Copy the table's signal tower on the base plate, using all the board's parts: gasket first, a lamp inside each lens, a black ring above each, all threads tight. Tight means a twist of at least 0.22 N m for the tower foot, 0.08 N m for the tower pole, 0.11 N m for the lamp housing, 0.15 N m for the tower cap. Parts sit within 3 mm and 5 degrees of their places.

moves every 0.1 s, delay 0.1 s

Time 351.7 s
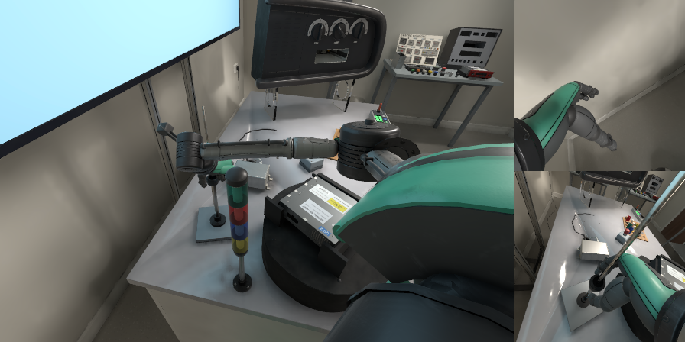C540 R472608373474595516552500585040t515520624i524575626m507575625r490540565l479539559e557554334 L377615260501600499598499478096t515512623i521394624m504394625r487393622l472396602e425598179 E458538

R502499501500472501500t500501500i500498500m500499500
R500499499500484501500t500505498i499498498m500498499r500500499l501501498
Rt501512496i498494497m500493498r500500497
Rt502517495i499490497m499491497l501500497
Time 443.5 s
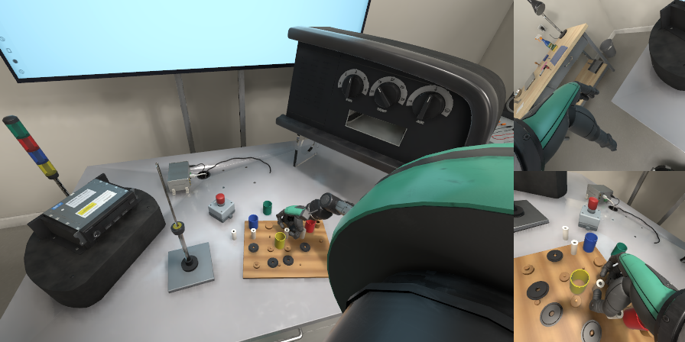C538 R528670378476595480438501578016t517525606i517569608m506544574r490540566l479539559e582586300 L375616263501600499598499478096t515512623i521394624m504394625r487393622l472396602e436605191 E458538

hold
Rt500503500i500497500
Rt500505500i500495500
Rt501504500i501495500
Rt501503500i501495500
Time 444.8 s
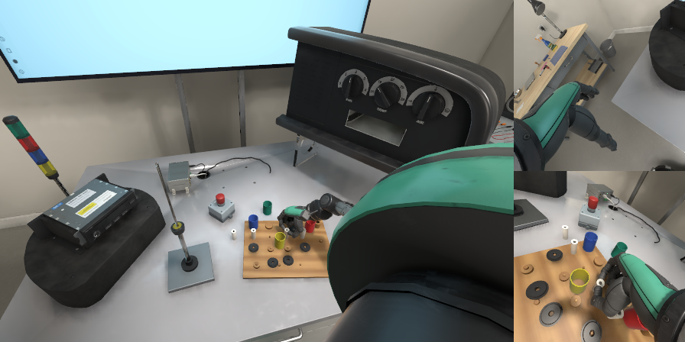C538 R528670378476595480438501578004t518532606i518559608m506544571r490540563l479539557e582586300 L375616263501600499598499478096t515512623i521394624m504394625r487393622l472396602e436605191 E458538

Rt500503499m500500497r500500497
Rm500500497r500500497l500500498
Rm500500497r500500497l500500498
R500498500
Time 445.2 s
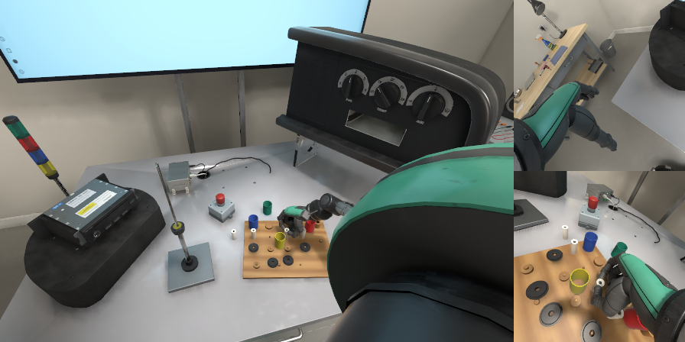C538 R528670378476595480438501578004t518533606i518559608m506544567r490540560l479540554e582586300 L375616263501600499598499478096t515512623i521394624m504394625r487393622l472396602e436605191 E458538

R500490500m500500497r500501498l500501498
R498480499
R488469496500501500500
R476461492m500501499r499502499l500501500
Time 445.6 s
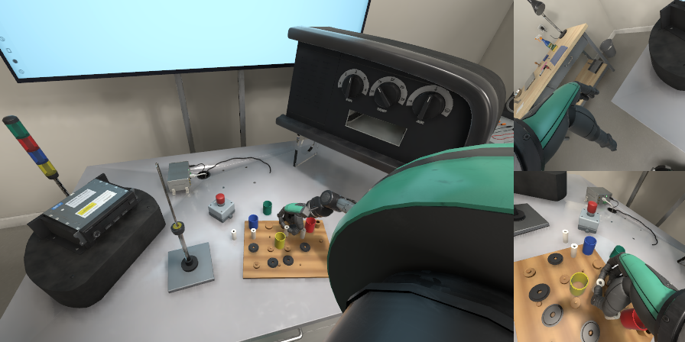C538 R526662378476595481438500579004t518533606i518559608m507544565r490541558l479541552e586582300 L375616263501600499598499478096t515512623i521394624m504394625r487393622l472396602e436605191 E458538

R465453489500502500500
R459448487500502500500
R456445486500502501500
R456445486499503501500
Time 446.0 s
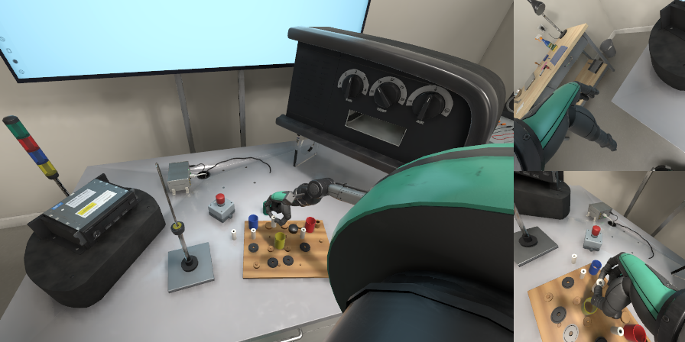C538 R510642373476595482440500580004t518533606i518559608m506545564r490542557l478541552e593572303 L375616263501600499598499478096t515512623i521394624m504394625r487393622l472396602e436605191 E458538

R457446485499503501500
R457445486499503500500
R457445486499503500500
R457444486500503500500
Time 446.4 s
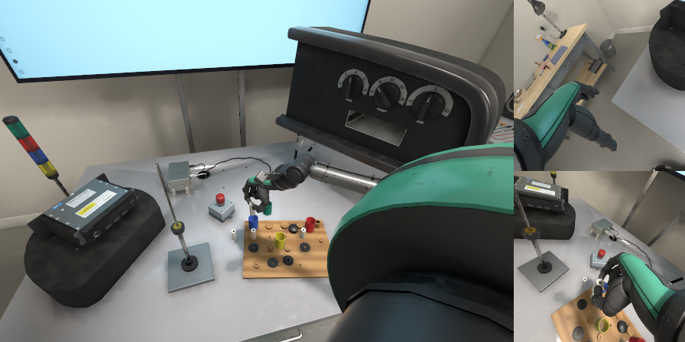C538 R493620367475595483444500583004t518533606i518559608m506545564r490542557l478541552e590569309 L375616263501600499598499478096t515512623i521394624m504394625r487393622l472396602e436605191 E458538

R458444486500503501500
R458444486500503501500
R458444487499503500500
R458443487499502500500
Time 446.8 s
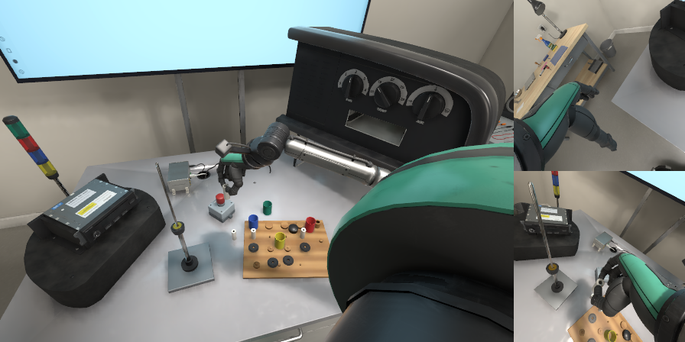C538 R476597361474595484448500585004t518533606i518559608m506545564r490542557l478541552e580570318 L375616263500600499598499478096t515512623i521394624m504394625r487393622l472396602e436605191 E458538

R458442486500502500500
R459442486500502501500
R459443487500502501500
R461446487500502500500
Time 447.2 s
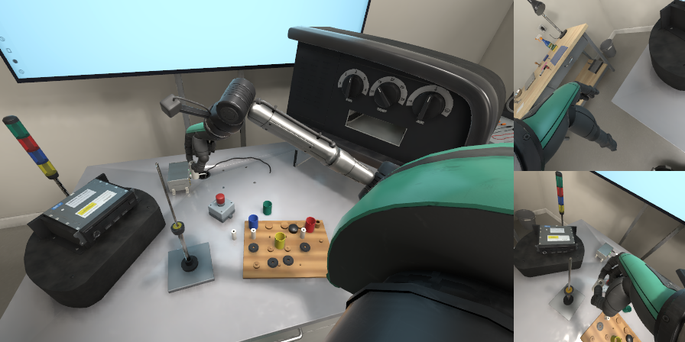C538 R460574355473595484451500587004t518533606i518559608m506545564r490542557l478541552e559571328 L375616263501600499598499478096t515512623i521394624m504394625r487393622l472396602e436605191 E458538

R467457489
R475471491
R487486495
R496495498500501501500
